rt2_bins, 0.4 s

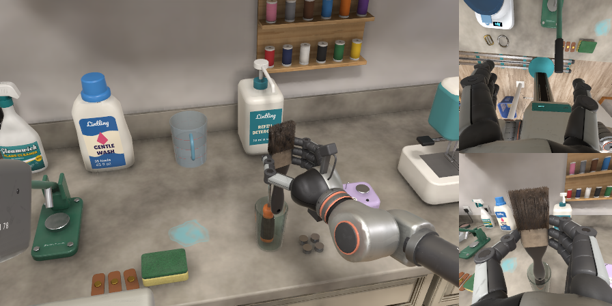R 496 -427 1170, 97 26 -2, 26 -97 -2, 45, tips 0 -34 144, 23 27 146, 0 28 146, -23 29 147. L 465 134 1319, 0 0 -100, 0 -100 0, 126, tips 0 76 145, 23 -74 147, 0 -74 147, -23 -74 147. Base. Camera -161 -207 1670, 80 -14 -58, -18 -98 -1

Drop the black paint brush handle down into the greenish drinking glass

0 129 130 91 128 128 128 194 128 128 128 128 128 128 128 128 128 128 128 128 128 128 128 128 128 128 0 128 128 128 128 128 128 128 128 128 128 128 128 128 128 128
